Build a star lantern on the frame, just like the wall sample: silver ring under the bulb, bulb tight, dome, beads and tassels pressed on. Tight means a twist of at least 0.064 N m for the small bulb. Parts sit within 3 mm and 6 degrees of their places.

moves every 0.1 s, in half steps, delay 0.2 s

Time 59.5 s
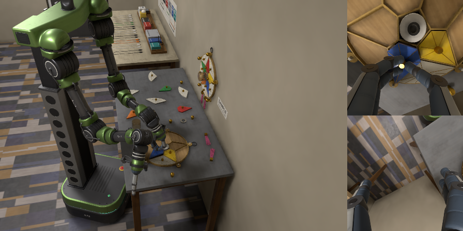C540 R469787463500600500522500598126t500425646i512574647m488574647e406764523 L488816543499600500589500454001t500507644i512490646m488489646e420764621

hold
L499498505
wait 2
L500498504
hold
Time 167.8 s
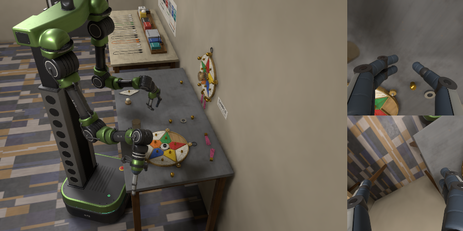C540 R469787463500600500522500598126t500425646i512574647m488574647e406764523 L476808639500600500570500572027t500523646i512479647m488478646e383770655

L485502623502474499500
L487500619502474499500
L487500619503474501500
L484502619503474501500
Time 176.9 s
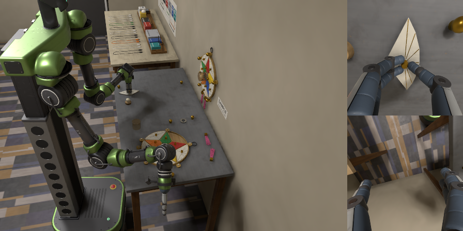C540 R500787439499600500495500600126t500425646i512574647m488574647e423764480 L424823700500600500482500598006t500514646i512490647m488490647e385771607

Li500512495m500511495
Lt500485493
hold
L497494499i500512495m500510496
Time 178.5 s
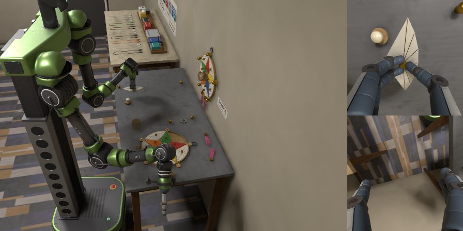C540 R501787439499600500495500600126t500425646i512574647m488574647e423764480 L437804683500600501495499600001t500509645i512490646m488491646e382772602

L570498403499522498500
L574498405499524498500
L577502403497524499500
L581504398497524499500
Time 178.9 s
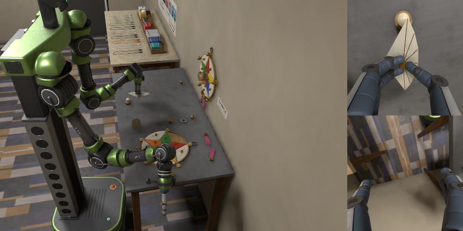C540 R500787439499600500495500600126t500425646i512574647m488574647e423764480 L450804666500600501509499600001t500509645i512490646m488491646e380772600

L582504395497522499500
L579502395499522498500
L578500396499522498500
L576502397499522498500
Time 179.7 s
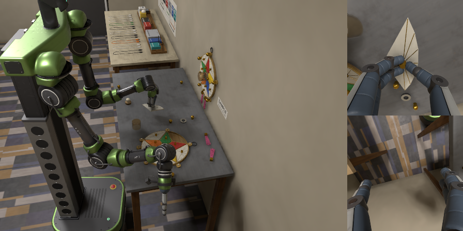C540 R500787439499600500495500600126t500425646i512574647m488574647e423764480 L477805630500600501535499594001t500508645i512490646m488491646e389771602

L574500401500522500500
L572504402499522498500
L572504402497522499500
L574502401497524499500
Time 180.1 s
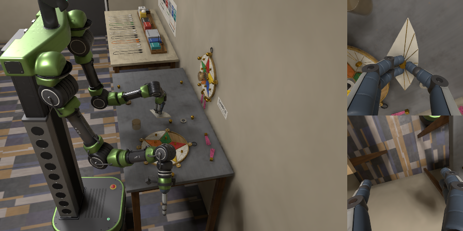C540 R501787439499600500495500600126t500425646i512574647m488574647e423764480 L491805613500600501548499588001t500509645i512490646m488491646e400770600

L575496400497522499500
L575498400499522498500
L573504399499522498500
L566518407499522498500
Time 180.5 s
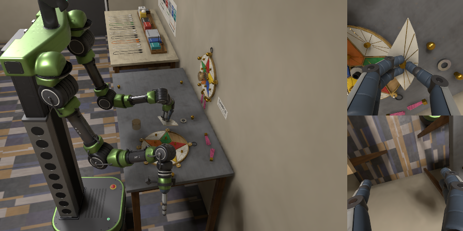C540 R501787439499600500495500600126t500425646i512574647m488574647e423764480 L505805593500600500560500580001t500509645i512490646m488491646e412766595

L552534427499518498500
L535548454
L517552478499506498500
L503546493
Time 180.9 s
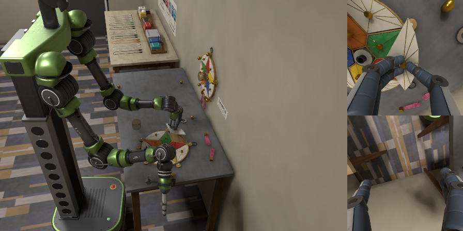C540 R501787439499600500495500600126t500425646i512574647m488574647e423764480 L515809580500600500568500573001t500509645i512490646m488491646e420762590

L498538501
L497526502
hold
Li500513494
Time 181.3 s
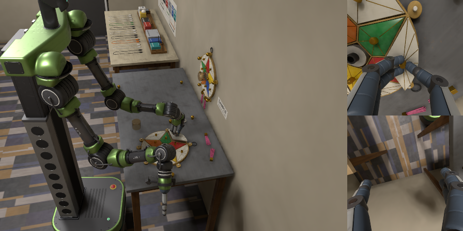C540 R500787439500600500495500600126t500425646i512574647m488574647e423764480 L517817579500600500570500572001t500509645i512490646m488491646e421762589

L498500501
hold
Lt500486493i500512495
hold
hold
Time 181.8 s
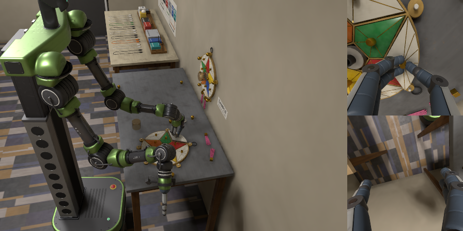C540 R500787439499600500495500600126t500425646i512574647m488574647e423764480 L517818579501600500570500572000t500508645i512490646m488491646e421762589

L498498504
hold
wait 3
L497500502
L497502502501498502500
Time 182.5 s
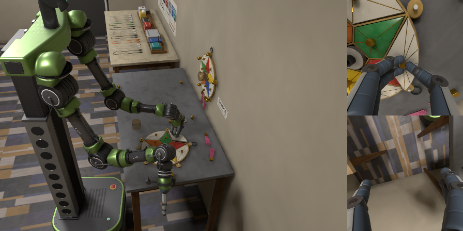C540 R501787439499600500495500600126t500425646i512574647m488574647e423764480 L517818579501600500570500572000t500508645i512490646m488491646e420762590

L497506502
L498506501
L498506501
L498506501
L499508503
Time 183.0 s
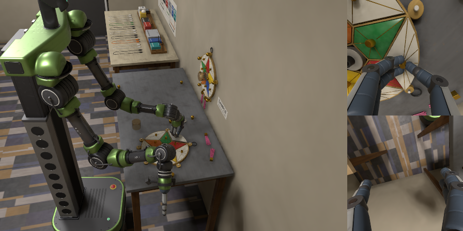C540 R501787439499600500495500600126t500425646i512574647m488574647e423764480 L516819579500600500569500572000t500508645i512490646m488491646e421762589

L499508503
L498506504
L497506502
hold
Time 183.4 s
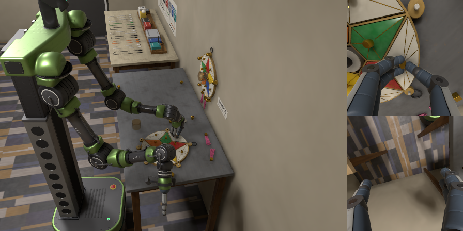C540 R500787439499600500495500600126t500425646i512574647m488574647e423764480 L516821579500600500569500572000t500508644i512490646m488491646e421762589

hold
hold
Lt500487494i500510496m500509496
Lt500496497i500503498m500502498
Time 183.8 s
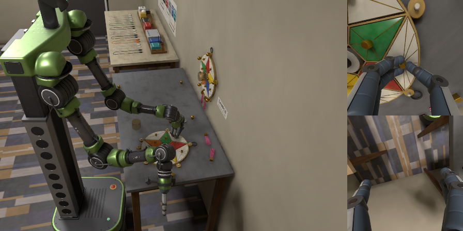C540 R500787439499600500495500600126t500425646i512574647m488574647e423764480 L516821579500600500569500572001t500509645i512490646m488491646e421762589

Lt500508500i500493500m500492500
Lt500513501i500489501m500488501
Lt500514501i500488501m500487501
Lt500509501i500488501m500488501
Li500490501m500491501
Lm500493501
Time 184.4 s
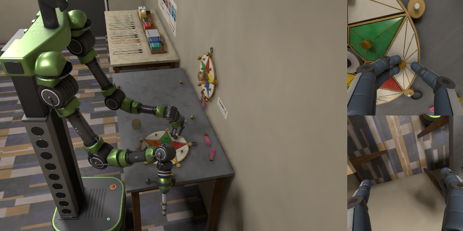C540 R500787439499600500495500600126t500425646i512574647m488574647e423764480 L516821579500600500569500572025t500522645i512481646m488480646e421762589

Li500495501
Lt500499500i500497501m500497501
Li500498501m500499501
Li500499501
Li500500501m500500501
Li500501501m500501501
L498496501m500502501
L498484501i500502500
L500468507m500502500
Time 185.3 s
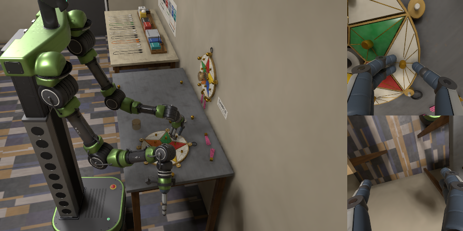C540 R500787439500600500495500600126t500425646i512574647m488574647e423764480 L516821579500600500569500572029t500522645i512476647m488476647e421762589

L503450521499498498500i500502499m500502499
L508448544499496498500t500504500i500498499m500498499
L518458578500492500500
L527474605500490500500t500507500i500494500m500494500
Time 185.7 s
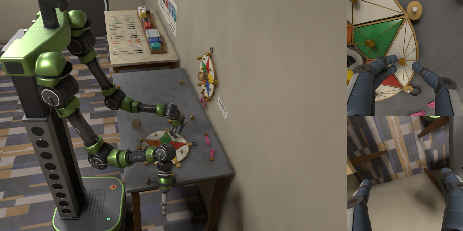C540 R501787439499600500495500600126t500425646i512574647m488574647e423764480 L517816581500600500569500573027t500522645i512478647m488478647e421762591

L531488623500490500500t500507500i500494500m500493500
L532498628500490500500t500506500i500494500
L532500625500488500500t500509500i500490500m500490500
L532502616499488498500i500492500
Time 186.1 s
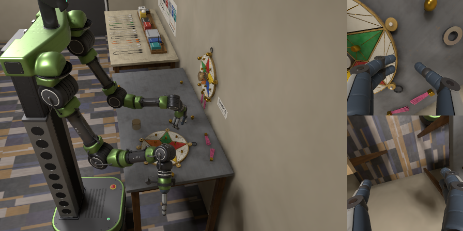C540 R501787439499600500495500600126t500425646i512574647m488574647e423764480 L521812598500600500565500576040t500529645i512472646m488472647e425761596

L527508600499490498500m500494500
L519520579499492498500
L512528556
L503534533502498499500t500501500
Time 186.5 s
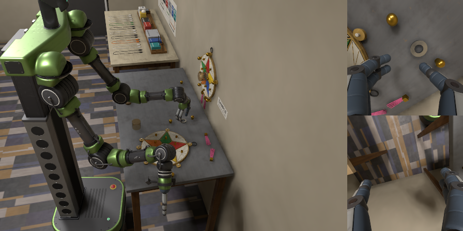C540 R500787439500600500495500600126t500425646i512574647m488574647e423764480 L527813619500600499559501581056t500537645i512464646m488464647e430758602

L499532517
L497526507
hold
L498506501
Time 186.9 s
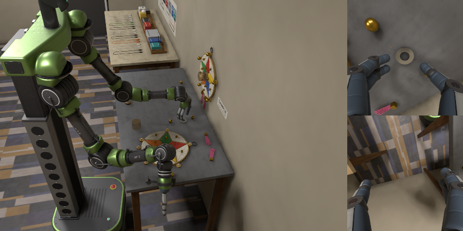C540 R501787439499600500495500600126t500425646i512574647m488574647e423764480 L528819624500600499558501581057t500537645i512464646m488464647e431757604

hold
hold
hold
L497500499
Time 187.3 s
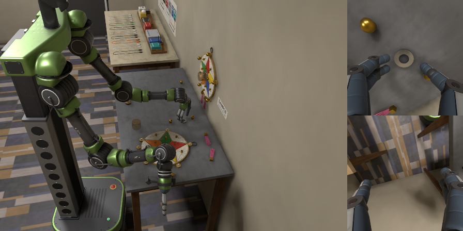C540 R500787439499600500495500600126t500425646i512574647m488574647e423764480 L528820624500600499558500581057t500537645i512464646m488464647e431757604

L496504500500498500500
L495510499
L496512500
L496514500
L497512502
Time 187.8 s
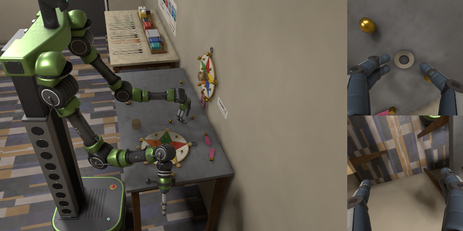C540 R500787439499600500495500600126t500425646i512574647m488574647e423764480 L528822624500600499558500582057t500537645i512464646m488464647e431757604

L497512502
L497512502
L497510499
L497508499
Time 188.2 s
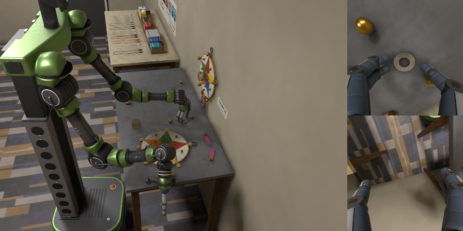C540 R500787439499600500495500600126t500425646i512574647m488574647e423764480 L527824624500600499558500582057t500537645i512464646m488464647e431757604

L497504499
L497502499
hold
L498502501
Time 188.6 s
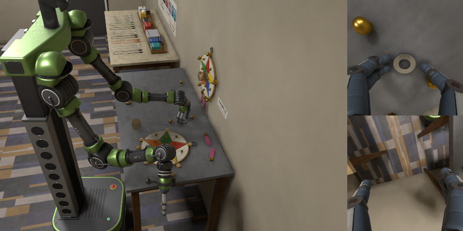C540 R501787439499600500495500600126t500425646i512574647m488574647e423764480 L527825624500600500558500582057t500537645i512464646m488464647e431757604

hold
hold
hold
Lt500498500i500502500m500502500
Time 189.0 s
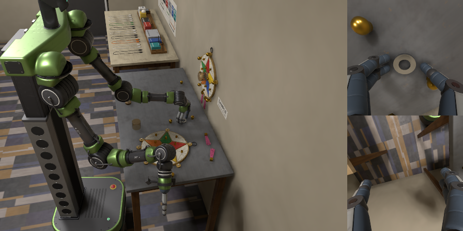C540 R500787439499600500495500600126t500425646i512574647m488574647e423764480 L527826624500600500558500582057t500537645i512464646m488464647e431757604

Lt500495500i500505500m500505500
hold
Lt500495500i500505500m500505500
Lt500495500i500505500m500505500
Lt500495500i500505500m500505500
Lt500495500i500505500m500505500
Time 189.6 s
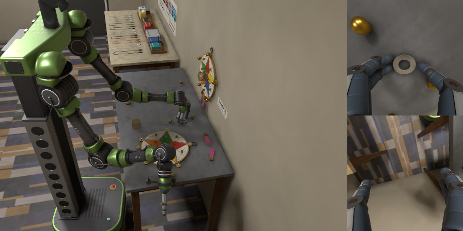C540 R500787439499600500495500600126t500425646i512574647m488574647e423764480 L527826624500600500558500582044t500531645i512470647m488470647e431757604

Lt500495500i500505500m500505500
Lt500495500i500505500m500505500
Lt500499500i500501500m500501500
Lt500495499i500503499m500504499
Lt500491497i500506498m500507498
Lt500488496i500508497m500509497
Li500508498
L497498499i500509498m500510497
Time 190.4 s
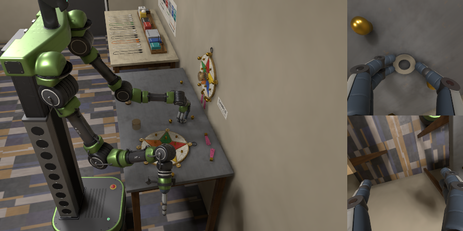C540 R500787439499600500495500600126t500425646i512574647m488574647e423764480 L527826624500600500558500582036t500527645i512474646m488474647e431757604

hold
hold
hold
L498484501
L501468502
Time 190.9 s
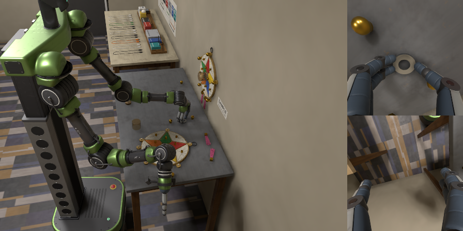C540 R500787439499600500495500600126t500425646i512574647m488574647e423764480 L527826623500600500558500582035t500526645i512475646m488474646e431757604

L499446503t500495499i500504499m500506499
L497432499t500495500i500503500m500504500
L484430472t500494499
L468440438500502500500i500504499m500505499
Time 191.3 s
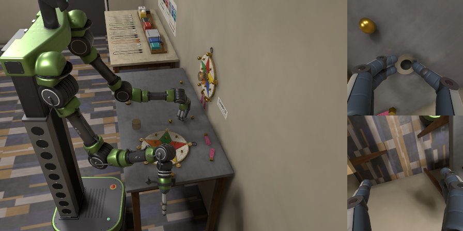C540 R501787439499600500495500600126t500425646i512574647m488574647e423764480 L527816624501600500558500582028t500523645i512478646m488477646e431758604

L454464406501504502500t500493498i500505499m500506499
L449482391501504502500t500492497i500506498m500507498
L449494386500504500500t500491497m500508498
L448496389500504500500t500490497i500507498
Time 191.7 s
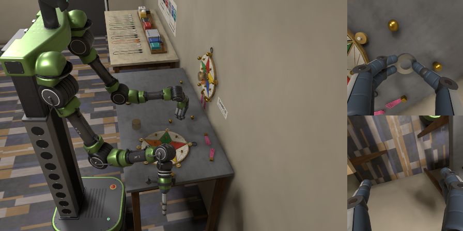C540 R500787439499600500495500600126t500425646i512574647m488574647e423764480 L520810608500600500559500581027t500522645i512478646m488477646e424761599

L449498386498506501500i500506499
L446500386
L446500386498504501500
L446498386500504500500
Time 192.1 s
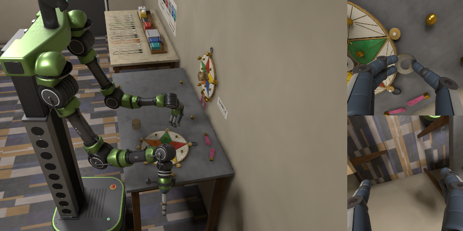C540 R500787439499600500495500600126t500425646i512574647m488574647e423764480 L513810590500600500561500579027t500522645i512478646m488478646e417764593

L447498387500504500500
L450498392500504500500
L456502403498504501500
L463508417498504501500
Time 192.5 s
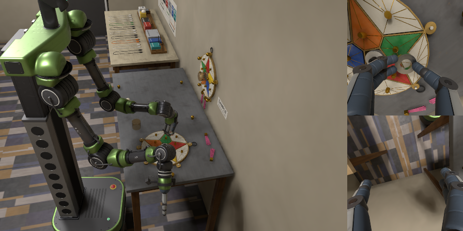C540 R500787439499600500495500600126t500425646i512574647m488574647e423764480 L504810571501600501563499578027t500522645i512478646m488478646e412765588

L470520438
L478526459
L486530480
L491526493
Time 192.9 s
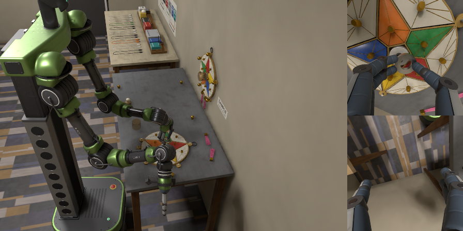C540 R501787439499600500495500600126t500425646i512574647m488574647e423764480 L499813558501600500564499577027t500522645i512478646m488478646e411765585

L494516501
L497508502
hold
hold
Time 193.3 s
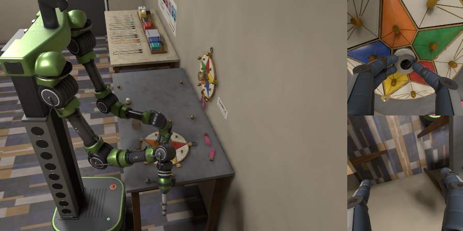C540 R501787439499600500495500600126t500425646i512574647m488574647e423764480 L498816557500600500564500577027t500522645i512478646m488478646e410766585

hold
L498498501502502499500
L496496498506502494500
L494498494513500490500
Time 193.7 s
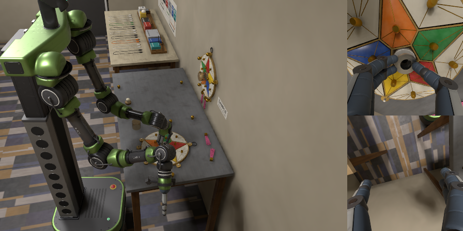C540 R500787439499600500495500600126t500425646i512574647m488574647e423764480 L498817557500600500564500576027t500522645i512478646m488478646e410766585

L491498493517500485500
L491500493515500486500
L494502494511500491500
hold
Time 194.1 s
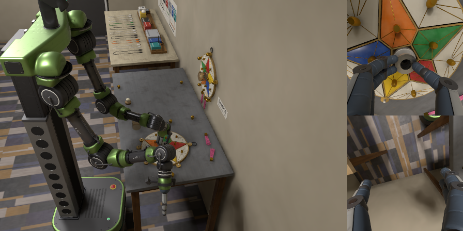C540 R500787439499600500495500600126t500425646i512574647m488574647e423764480 L497816556507599508564489576027t500522645i512478646m488478646e408766584

L498504501
L498504501
L498506501
L498506501
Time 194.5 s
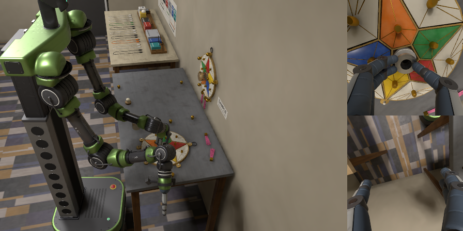C540 R501787439499600500495500600126t500425646i512574647m488574647e423764480 L497817556509599511564486576027t500522645i512479646m488478646e408766583

L499508503
L499508503
L499508503
L498508501
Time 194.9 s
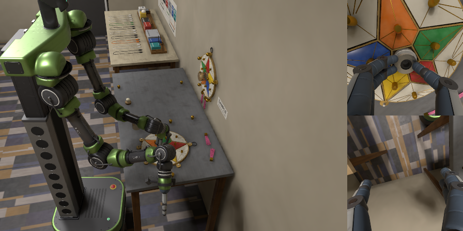C540 R500787439500600500495500600126t500425646i512574647m488574647e423764480 L497819556509599511564486576027t500522645i512479646m488478646e408766583

hold
hold
L498498501
hold
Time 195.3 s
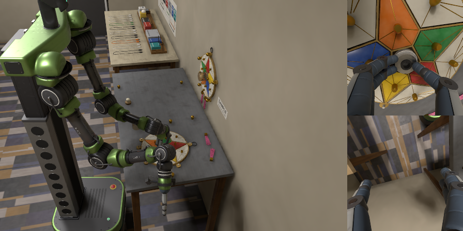C540 R500787439499600500495500600126t500425646i512574647m488574647e423764480 L497820556509599511564486576027t500522645i512479646m488478646e408766583

hold
hold
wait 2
Lt500493498i500505499m500506499
L498498501t500498500i500501500m500502500
